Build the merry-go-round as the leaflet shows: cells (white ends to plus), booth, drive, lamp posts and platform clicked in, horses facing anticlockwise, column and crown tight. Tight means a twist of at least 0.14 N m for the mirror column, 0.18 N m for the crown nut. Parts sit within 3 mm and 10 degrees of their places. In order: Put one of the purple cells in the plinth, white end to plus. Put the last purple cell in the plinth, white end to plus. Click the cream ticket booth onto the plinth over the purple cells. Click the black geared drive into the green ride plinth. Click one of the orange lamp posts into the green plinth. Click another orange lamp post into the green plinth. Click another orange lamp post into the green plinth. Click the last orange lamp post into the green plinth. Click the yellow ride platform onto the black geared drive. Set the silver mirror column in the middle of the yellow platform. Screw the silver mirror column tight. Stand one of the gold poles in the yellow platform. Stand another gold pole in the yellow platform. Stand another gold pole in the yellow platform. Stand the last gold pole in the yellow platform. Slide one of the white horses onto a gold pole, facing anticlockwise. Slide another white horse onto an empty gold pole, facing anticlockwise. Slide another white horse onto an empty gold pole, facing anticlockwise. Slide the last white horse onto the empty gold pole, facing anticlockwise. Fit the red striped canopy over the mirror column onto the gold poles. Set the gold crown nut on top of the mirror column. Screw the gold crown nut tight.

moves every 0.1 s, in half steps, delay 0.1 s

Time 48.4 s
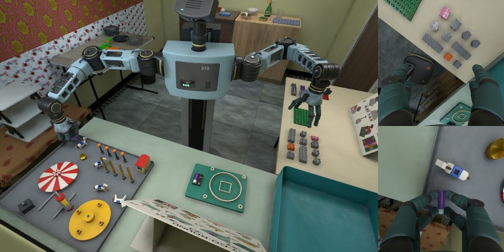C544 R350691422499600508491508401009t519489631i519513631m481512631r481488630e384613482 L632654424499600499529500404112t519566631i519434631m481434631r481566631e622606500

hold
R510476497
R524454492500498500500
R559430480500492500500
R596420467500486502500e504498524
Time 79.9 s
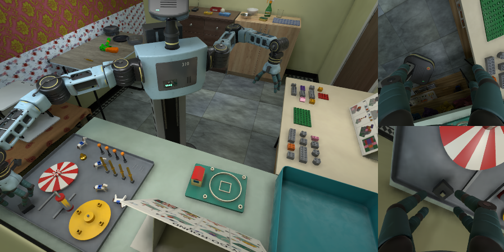C544 R339684336494599485599507507048t519467631i519532631m481531631r481468631e367614414 L609654489499600499570500428112t519566631i519434631m481434631r481566631e565606552

R502542502t500505500i500497500m500497500r500503500
R504542502t500505499i500492499m500492499r500508499
R502540502t500511497i500481495m500482495r500518496
R502530500t500503500i500496500m500496500r500503500
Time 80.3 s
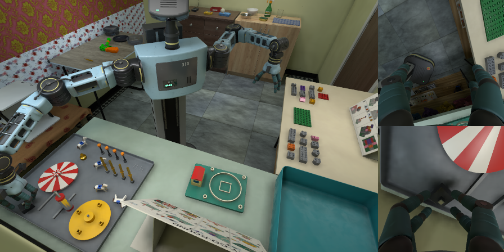C544 R339691336494599484599507507035t519474631i519525631m481525631r481475630e368615413 L609654489499600499570500428112t519566631i519434631m481434631r481566631e565606552

R502520502t500498501i500504501m500505501r500496501
Rt500495502i500510503m500510503r500491503
Rt500496501i500507501m500508502r500491503
Rt500499500m500503500r500493502
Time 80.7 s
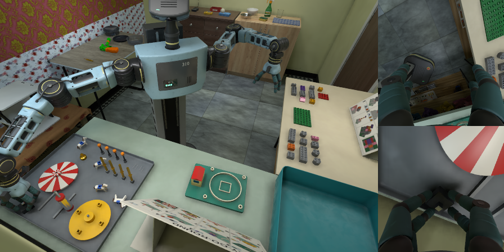C544 R340695336494598484599507507032t519476631i519523631m481524631r481477630e368616412 L609654489499600499570500428112t519566631i519434631m481434631r481566631e565606552

Ri500501500m500501500r500498500
Rr500501500
hold
hold
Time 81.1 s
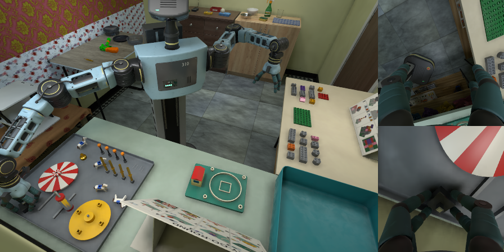C544 R340695336494599484599507507034t519475631i519525631m481526631r481474631e368616412 L609654489499600499570500428112t519566631i519434631m481434631r481566631e565606552

Rt500505500i500495500m500495500r500506500
hold
Ri500495500m500495500r500506500
Rt500505500i500495500m500495500r500506500
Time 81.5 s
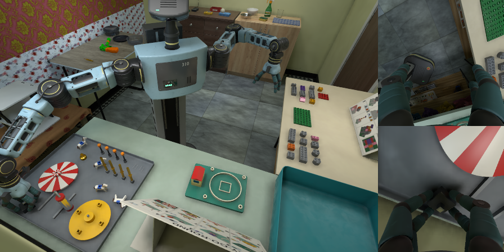C544 R340695336494599484599507507027t519479631i519522631m481522631r481479631e368616412 L609654489499600499570500428112t519566631i519434631m481434631r481566631e565606552

Rt500499500i500499500m500495500r500506500
Rt500499500m500495500r500501500
Rt500504499i500493498m500495499r500507498
Rt500510497i500485495m500487495r500515494
Rt500514495i500480492m500482492r500521491
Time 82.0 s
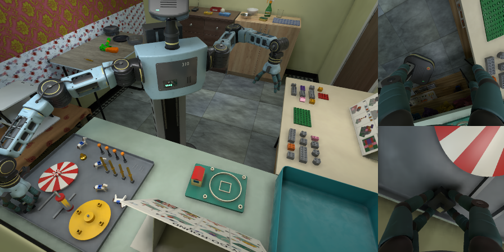C544 R340695336494599484599507507024t519480631i519520631m481519631r481482632e368616412 L609654489499600499570500428112t519566631i519434631m481434631r481566631e565606552

Rt500512496r500519492
Ri500481493
R500496502
R500490504
R500480504
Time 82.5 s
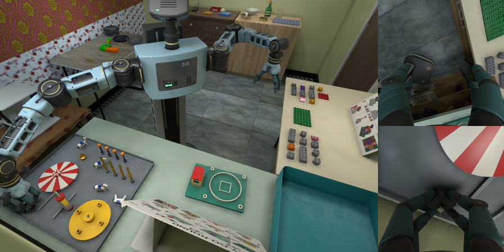C544 R340695336494599484599507507020t519483630i519519631m481517630r481484631e368616412 L609654489499600499570500428112t519566631i519434631m481434631r481566631e565606552

R500470506
R500466506
R502468506
R502476506
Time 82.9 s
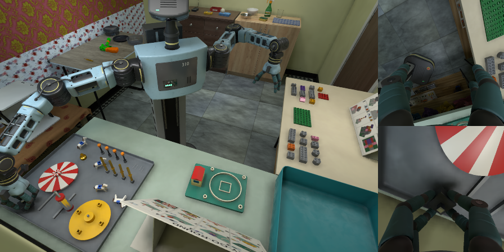C544 R339691336494599484599507507020t519483630i519519631m481517630r481484631e367615414 L609654489499600499570500428112t519566631i519434631m481434631r481566631e565606552

hold
Rt499512496i500479491m500481492r500520491
Rt499513495i500476490m500479491r500523490
Rt499515494i500474488m500476489r500525488
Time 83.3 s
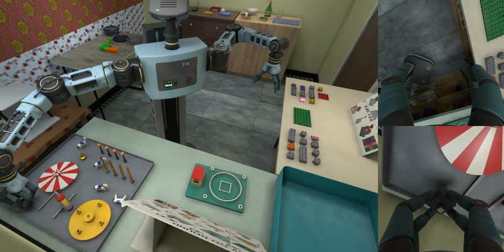C544 R340689337494599484599507507020t519483630i519519631m481517630r481484631e366614415 L609654489499600499570500428112t519566631i519434631m481434631r481566631e565606552

hold
R500496500t500515494
R502486500
R502476500
R502476502
hold
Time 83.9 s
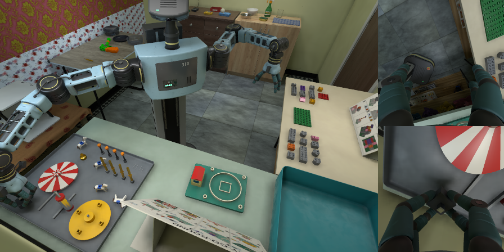C544 R340687337494599484599507507019t519483630i519518631m481516630r481484631e366614415 L609654489499600499570500428112t519566631i519434631m481434631r481566631e565606552

hold
hold
hold
B502503498
B508510493
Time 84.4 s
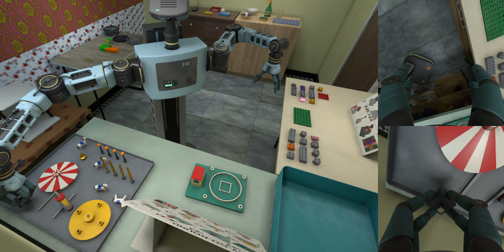C544 R340686337494599484599507507019t519483630i519518631m481516630r481484631e366614416 L609654489499600499570500428112t519566631i519434631m481434631r481566631e565606552

B516521486
B524532479
R510494497 B531542473
B536548468
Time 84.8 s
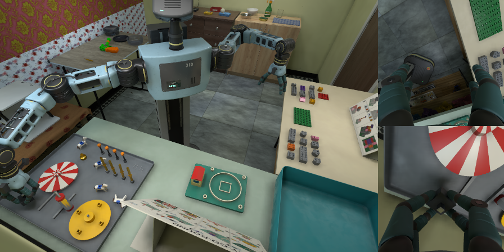C544 R343686340494599484600507503019t519483630i519518631m481516630r481484631e373613417 L617653482500600499567499426112t519566631i519434631m481434631r481566631e576606546

B539551466
B539550466
B537548468
B533542471
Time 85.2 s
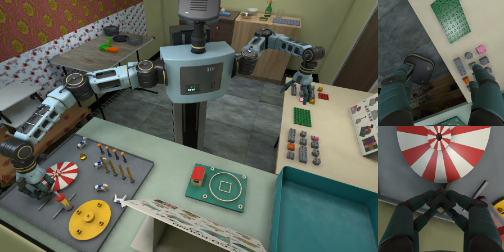C544 R357685345492599485599507493019t519483630i519518631m481516630r481484631e396614420 L645654458499600499559500419112t519566631i519434631m481434631r481566631e613606524

B527535476
B519525483
B510513491
hold
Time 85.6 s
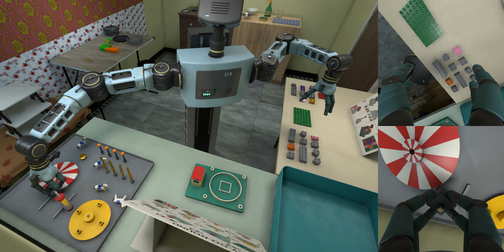C544 R365685348490599486599508487019t519483630i519518631m481516630r481484631e405614420 L659654443499600499554500416112t519566631i519434631m481434631r481566631e627606514

hold
hold
hold
hold
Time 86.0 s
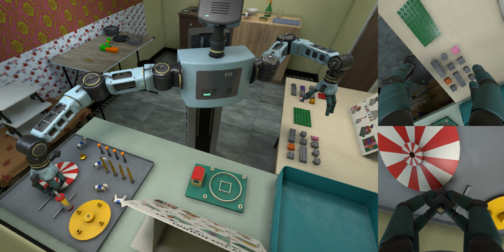C544 R363686349491599486599507487019t519483630i519518631m481516630r481484631e406614420 L658653443499600499554499416112t519566631i519434631m481434631r481566631e628606513

hold
hold
hold
R504476502i501474487m501477489r501524488
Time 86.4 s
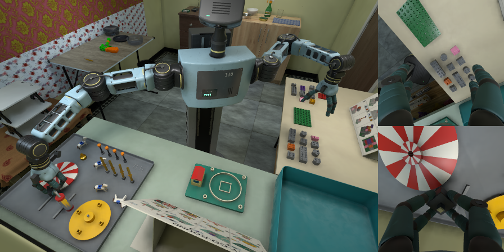C544 R364685348491599486599507487019t519483630i519518631m481516630r481484631e406614420 L658654442499600499554500416112t519566631i519434631m481434631r481566631e628606513

R514448501i501474487m501477489r501524488
R540418503500498500500i501474487m501477489r501524488
R569402507500496500500i501475488m501477489r501524488
R595404507500494500500i501475488m501477489r501524488
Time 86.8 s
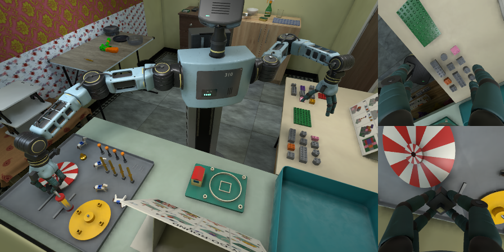C544 R366679348491599485599507487019t519483630i519518631m481516630r481484631e405612423 L658654442499600499554500416112t519566631i519434631m481434631r481566631e628606513

R615416506502492500500t499514494i501475488m501477489r501524488
R629436505502490500500i501475488m501477489r501524488
R639452504502488498500i501475488m501477489r501524488
R640470502502486498500i501475488m501478490r501524489
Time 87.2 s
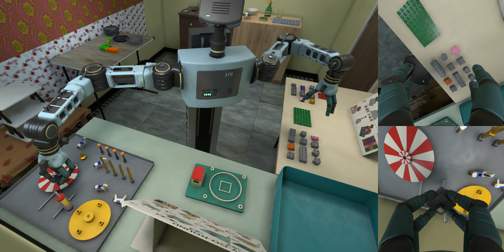C544 R382665350490598485599508490019t519483630i519518631m481516630r481484631e404609432 L658654443499600499554500416112t519566631i519434631m481434631r481566631e628606513

R642482502502484498500i501475488m501478490r501524489
R644492502502484498500i501475488m501478490r501524489
R649496505502484498500i502475488m502478490r502524489
R651500507502484496500i502475488m502478490r502524489
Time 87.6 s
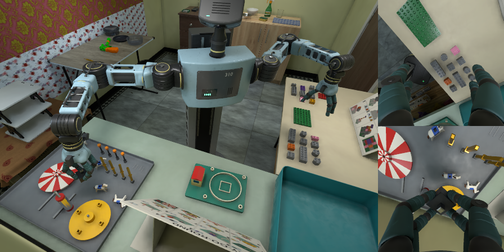C544 R408661350491598485600509499018t519484630i519518630m481516630r481484631e404608434 L658654443499600499554500416112t519566631i519434631m481434631r481566631e628606513

R651500507504482496500i502475488m502478490r502524489
R651502505504482496500i502475488m502478490r502524489
R651502503502480498500i502475488m502478490r502523489
R649504503502480498500i502475488m502478490r502523489
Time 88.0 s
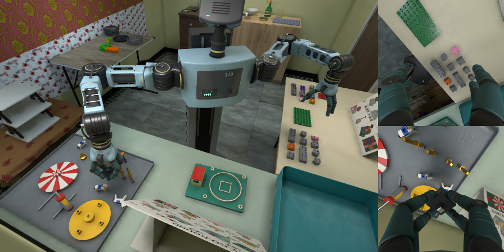C544 R429661352493599485599508507018t519484630i519518630m481516630r481484631e404609430 L658654443499600499554500416112t519566631i519434631m481434631r481566631e628606513

R649506503502480498500i502475488m502478490r502523489
R651508505502482498500i502475488m502478490r502524489
R653508507502482498500i502475488m502478490r502524489e529518404 Le498500500
R649512509500482498500i502475488m502478490r502523489
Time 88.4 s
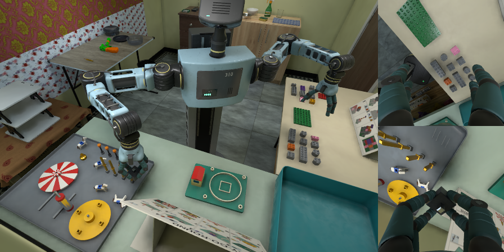C544 R452662352495599485598508518018t519484630i519518630m481516630r481484631e406612418 L658654443499600499554500416112t519566631i519434631m481434631r481566631e628606513

R645512510500480498500i502475488m502478490r502523489
R645516510500480498500i502475488m502478490r502523489
R649516507502482498500i502475488m502478490r502523489
R649518507502482498500i502475488m502478490r502523489
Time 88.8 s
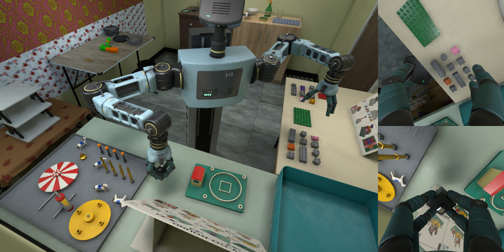C544 R476664354496599485596508528018t519484630i519518630m481516630r481484631e414615402 L659654442499600499554500416112t519566631i519434631m481434631r481566631e628606513

R649520507500484498500t498513495i502475488m502478490r502523489e593518397
R647522508500484498500i502475488m502478490r502523489e600518407
R647524510500486498500i502475488m502478490r502523489e610516414
R645528508500486498500i502475488m502478489r502523489e621520423
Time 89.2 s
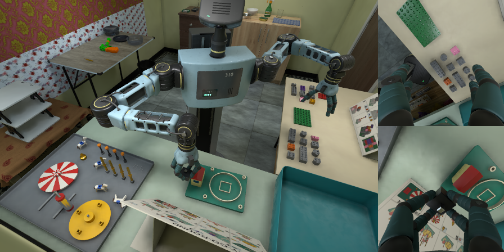C544 R500668355498599486593507536018t519484630i519518630m481516630r481484631e429618385 L659654442499600499554500416112t519566631i519434631m481434631r481566631e628606513

R645532506500486498500i502475488m502478489r502523489e624522435
R639542502498488498500i502475488m502478489r502523489e621526449
R628548501498490496500i502475488m502478490r502523489e620524461
R606560500498492496500i502475488m502478490r502523489
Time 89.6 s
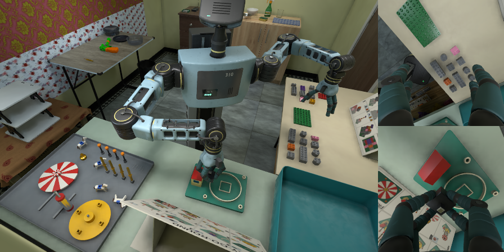C544 R526674356499599486590507544018t519484630i519518630m481516630r481484631e454622372 L659654442499600499554500416112t519566631i519434631m481434631r481566631e628605513

R580564502i502475488m502478490r502523489
R548564501i502475488m502478489r502523489
R522558500i502475488m502478489r502523489
R506540500i502475488m502478489r502523489
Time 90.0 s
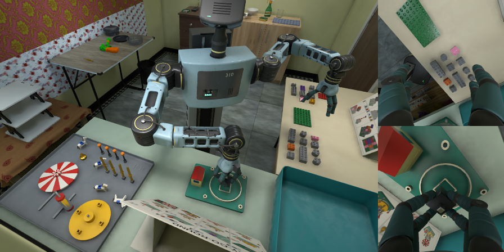C544 R539683356500599486588507546018t519484630i519518630m481516630r481484631e463626371 L659654442499600499554500416112t519566631i519434631m481434631r481566631e628606513

R500522498i502475488m502478490r502523489
R500508500i502475488m502478490r502523489
R500502502i502475488m502478490r502523489
Ri502475488m502478489r502523489
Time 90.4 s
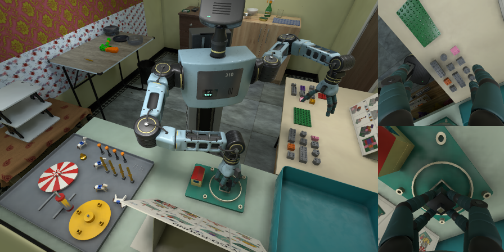C544 R540688356500599485588506546018t519484630i519518630m481516630r481484631e464628371 L659654442499600499554500416112t519566631i519434631m481434631r481566631e628606513

Ri502475488m502478489r502523489
Ri502475488m502478490r502523489
Ri502475488m502478490r503523489
Ri502475488m503478490r503523489
Ri502475488m503478489r503523489
Ri503475488m503478489r503523489
Ri503475488m503478489r503523489
R496500502i503475488m503478490r503523489
Ri503475488m503478490r503523489
Ri503475488m503478490r503523489
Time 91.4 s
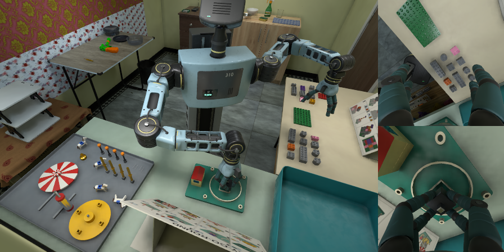C544 R540688356501599485588506546018t519484630i519518630m481516630r481484631e464629371 L659654442499600499554500416112t519566631i519434631m481434631r481566631e628606513

R496498502i503475488m503478489r503523489
Ri503475488m503478489r503523489
Ri503475488m503478489r503523489
Ri503475488m503478490r503523489
R498502502502500500500i503475488m503478490r503523489
R496510504504502500500i503475488m503478490r503523489
R494514504506504498500i503475488m503478489r503523489
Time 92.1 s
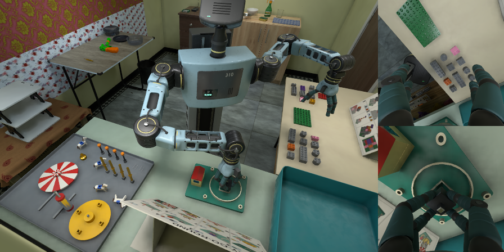C544 R540688356501599485588506546018t519484630i519518630m481516630r481484631e464629371 L659654442499600499554500416112t519566631i519434631m481434631r481566631e628606513

R496512504i503475488m503478489r503523489
R496508502i503475488m503478489r503523489
Ri503475488m503478490r503523489
Ri503475488m503478490r503523489
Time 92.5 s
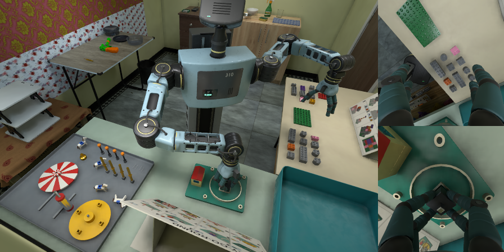C544 R540690357501599488589504545018t519484630i519518630m481516630r481484631e463630372 L659654442499600499554500416112t519566631i519434631m481434631r481566631e628606513

Ri503475487m503478489r503523489
Ri503475488m503478489r503523489
Ri503475488m503478489r503523489
Ri503475488m503478489r503523489
Ri503475488m503478490r503523489
Ri503475488m503478490r503523489
R498500502i503475488m503478489r503523489
R498502502i503475488m503478489r503523489
R498506502i503475488m503478489r503523489
R498508502i503475488m503478490r503523489
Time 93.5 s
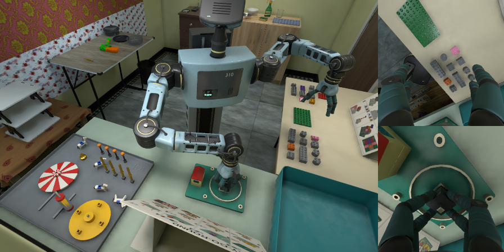C544 R539691357501599488589504545018t519484630i519517630m481516630r481484631e463630372 L659654442499600499554500416112t519566631i519434631m481434631r481566631e628606513

R498510502i503475488m503478490r503523489
R498510500i503475488m503478489r503523489
R498510500i503475488m503478489r503523489
R498510500i503475488m503478489r503523489
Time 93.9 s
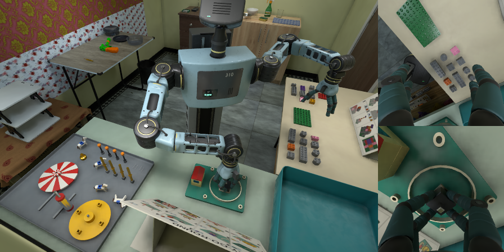C544 R539692357501599488589504545018t519484630i519517630m481516630r481484631e463631372 L659654442499600499554500416112t519566631i519434631m481434631r481566631e628606513

R498514500i503475488m503478490r503523489
R498518500498500502500i503476488m503478490r503524489
R496520500i503476489m503478490r503524489
R498500500500500500500t500515494i500477490r500525488
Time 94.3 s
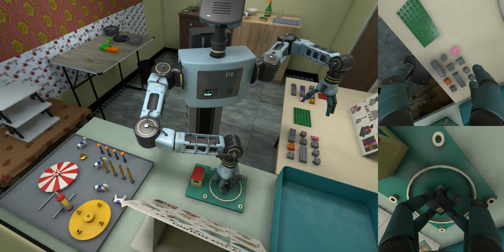C544 R540693357502599488589504545018t519483630i519517629m481516630r481484631e463631372 L659654443499600499554500416112t519566631i519434631m481434631r481566631e628606513

R498498500500500500500
hold
R498500500
hold
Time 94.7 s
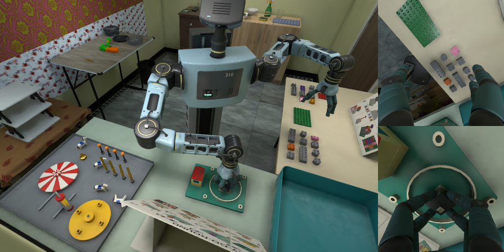C544 R540693357501599489589504545018t520484630i519517629m481516630r481484631e463631372 L659654442499600499554500416112t519566631i519434631m481434631r481566631e628606513

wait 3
R498502500
R498504502
R498508502
R498510502
R498512502
R498516502
R498518502
hold
